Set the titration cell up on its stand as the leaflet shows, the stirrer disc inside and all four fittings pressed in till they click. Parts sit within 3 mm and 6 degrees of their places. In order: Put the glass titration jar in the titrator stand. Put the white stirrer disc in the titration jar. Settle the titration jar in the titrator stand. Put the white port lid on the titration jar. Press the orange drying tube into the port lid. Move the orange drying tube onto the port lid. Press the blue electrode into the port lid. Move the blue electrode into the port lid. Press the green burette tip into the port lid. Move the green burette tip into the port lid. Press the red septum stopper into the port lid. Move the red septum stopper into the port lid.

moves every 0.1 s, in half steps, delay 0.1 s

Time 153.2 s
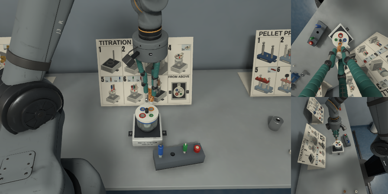C544 R501618382500600500400500500019e471507349

R502516501
R500512500
R498508499
hold
R501500498
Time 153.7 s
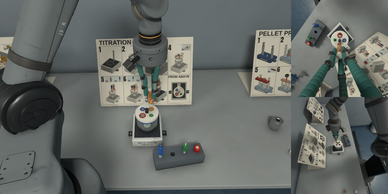C544 R501621383500600500400500500019e472508350

hold
hold
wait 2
R500502500
R500506500
R500508500
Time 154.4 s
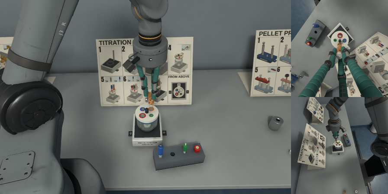C544 R501621382500600500400500500019e472508350

R500508500
R500510500
R500510500
R500510500
R500510500
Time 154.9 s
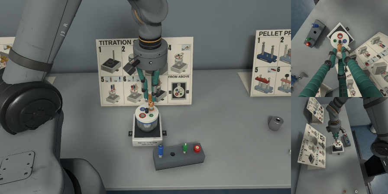C544 R502624382500600500400500500019e473509351

R500508500
R500506500
R500504500
hold
hold
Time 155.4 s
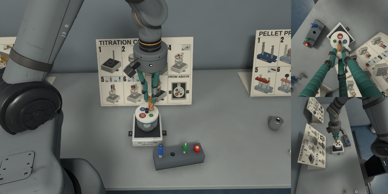C544 R502626382500600500400500500019e473510352

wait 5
R498502499
R498504499
R498506499
R498506499
R500506500
R500506500
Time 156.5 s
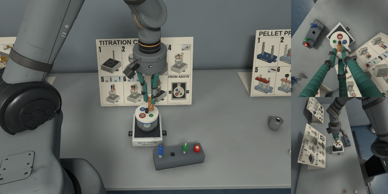C544 R501627382500600500400500500019e474510352

R500506500
R500506500
R500506500
R500506500
R501506498
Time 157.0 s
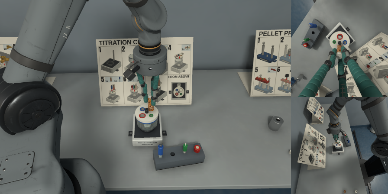C544 R501629383500600500400500500019e474511353

R501504498
R500504500
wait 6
R500504500
hold
R500506500
hold
R500508500
R500510500
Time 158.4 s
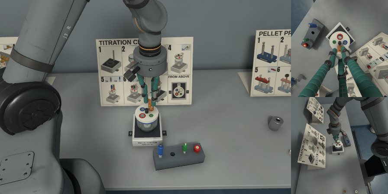C544 R501629382500600500400500500019e475512353

hold
R498512499
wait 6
R500510500
R500508500
R498506499
R498504499
R500502500
R500500500
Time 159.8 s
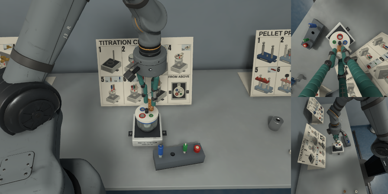C544 R501629382500600500400500500019e475512353

R500498500
hold
R498496499
hold
hold
hold
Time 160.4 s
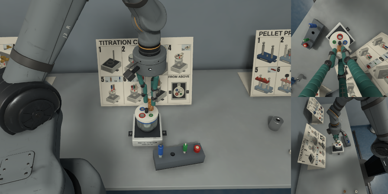C544 R501629382500600500400500500019e474511353

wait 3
R502500501
R502502501
R502502499
hold
R501502498
hold
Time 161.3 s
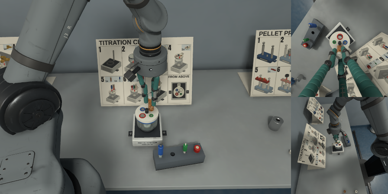C544 R501629382500600500400500500019e475512353

hold
R501502498498500499514
R501502498498500499510
hold
hold
hold
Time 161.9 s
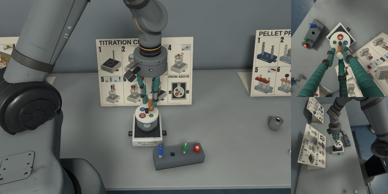C544 R502630382500600500400500500030e475512353

hold
R499496502
R500490500
R500480500
R500474500
R500466500
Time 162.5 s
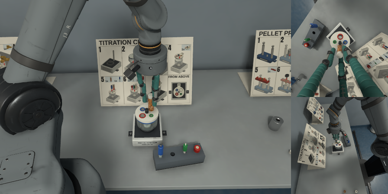C544 R501627382500600500400500500030e474511352

R499462498
R500464500
R500470500
R500480500
R502488501
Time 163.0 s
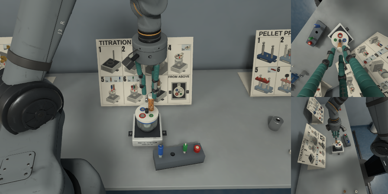C544 R501618382500600500400500500030e471506349

hold
hold
hold
R500500494
R502500486
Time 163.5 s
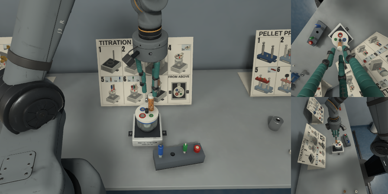C544 R502616382500600500400500500030e471506348

R507498475
R510496463
R511502453
R510508447
R510514447
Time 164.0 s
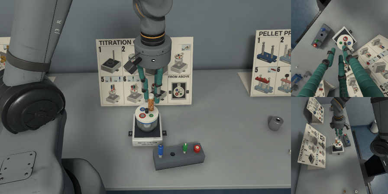C544 R504617373500600500400500500030e471504344

R510520447e508502479
R508524446
R508522446
R510520447
R512522449
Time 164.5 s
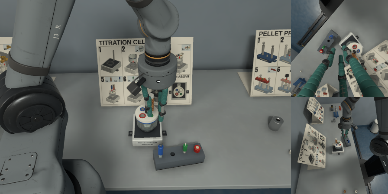C544 R506622358500600500400500500030e474503338

R510530455
R506538462
R505548472
R503552480
R501546488
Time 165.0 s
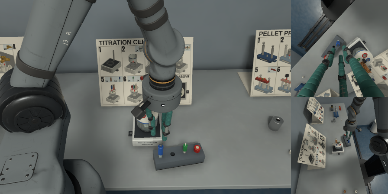C544 R508633348500600500400500500030e482506336

R502536492
R501530496
R501526498
R500524500
R499524502
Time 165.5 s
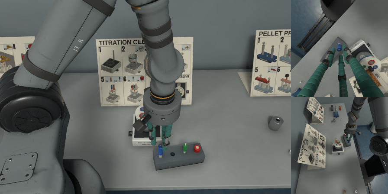C544 R509642346500600500400500500030e489512338

R499526502
R500524500
R500520500
R500518500
R500514500e501514502
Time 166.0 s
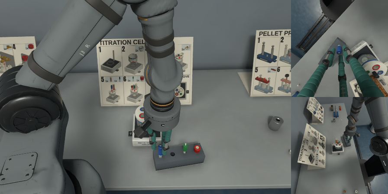C544 R509648347500600500400500500030e493517340

R500508500
hold
R500502500
hold
hold
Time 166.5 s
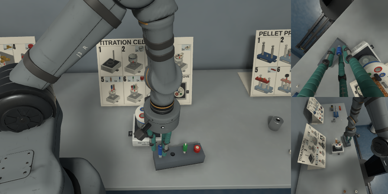C544 R509650347500600500400500500030e494519340

hold
R501498498
R502500499
R502500499
hold
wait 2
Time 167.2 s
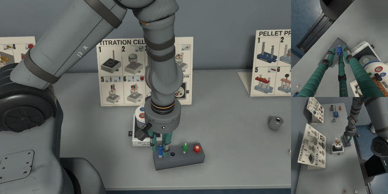C544 R509650346500600500400500500030e494519340

R500500500500500500478
hold
hold
hold
hold
hold
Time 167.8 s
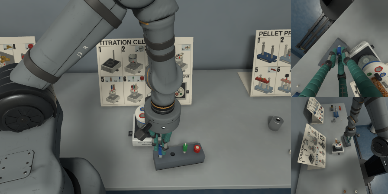C544 R509650346500600500400500500017e494519340

hold
hold
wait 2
R500498500
R500494500
R500490500
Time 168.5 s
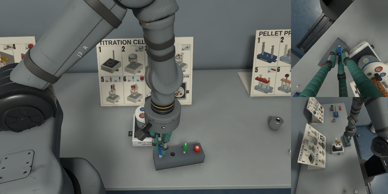C544 R509650346500600500400500500016e494519340

R500486500
R500482500
R502478501
R500478500
R500478500
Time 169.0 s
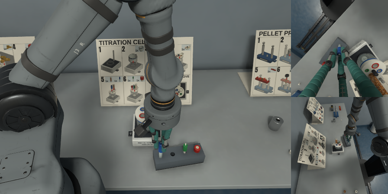C544 R509645346500600500400500500016e491515339

R500476500
R500476500
R499478498
R499478498
R500474500
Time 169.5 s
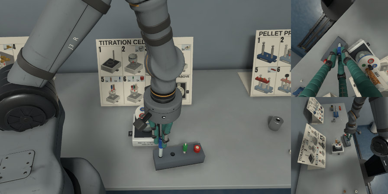C544 R509639346500600500400500500016e488511337

R499470502
R497460503
R497448503
R497440505
R495438509
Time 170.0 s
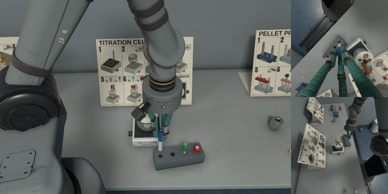C544 R509629347501600500400501500016e481504334

R492442512
R489450518
R481460530
R474470543
R470476548
